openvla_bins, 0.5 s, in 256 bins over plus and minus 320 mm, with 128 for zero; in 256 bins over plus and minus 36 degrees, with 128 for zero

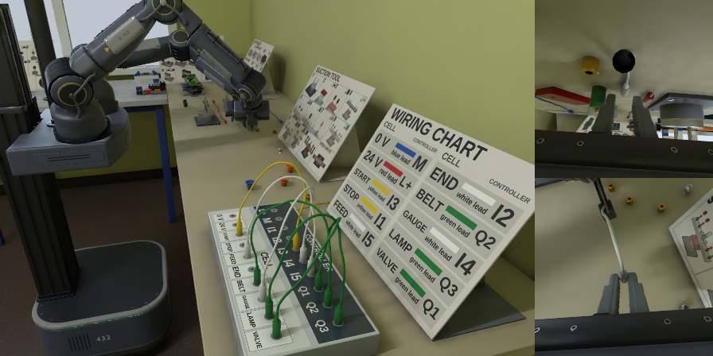R -53 -176 1334, -3 42 91, 100 -3 5, 11. L -130 -250 1624, -19 27 94, -97 11 -23, 21. Base. Camera 1267, 0 -91 -42

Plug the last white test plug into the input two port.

128 128 128 128 128 128 0 128 132 130 128 128 128 49 128 128 128
